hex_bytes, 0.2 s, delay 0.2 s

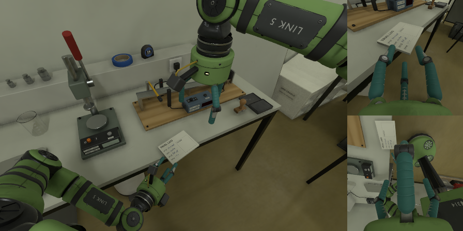R 75 284 311, 0 100 0, 95 0 -32, 102. L -22 592 306, 44 23 86, 82 -49 -29, 51. Camera 607, 0 72 70, 100 0 0

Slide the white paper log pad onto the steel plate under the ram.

8008008008008008000007F680688D7A18AB7E88A6
